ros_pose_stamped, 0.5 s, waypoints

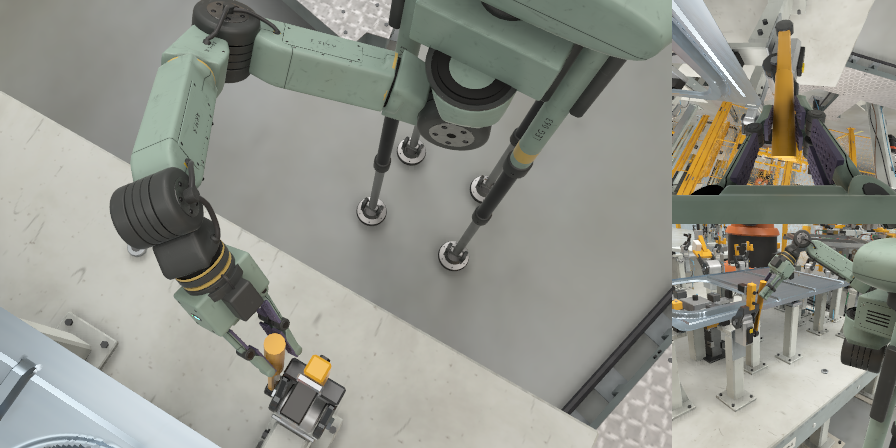R 685 -41 1095, 23 61 -76, -97 13 -19, 26. Camera 708 63 1850, -26 -15 -95, -50 87 0
pose: {position: {x: 0.6851, y: -0.0407, z: 1.0949}, orientation: {x: -0.642, y: 0.684, z: 0.152, w: 0.310}}
gripper: {position: 0.0256}

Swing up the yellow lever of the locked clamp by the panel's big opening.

pose: {position: {x: 0.6869, y: -0.0414, z: 1.0985}, orientation: {x: -0.635, y: 0.691, z: 0.155, w: 0.310}}
gripper: {position: 0.0194}
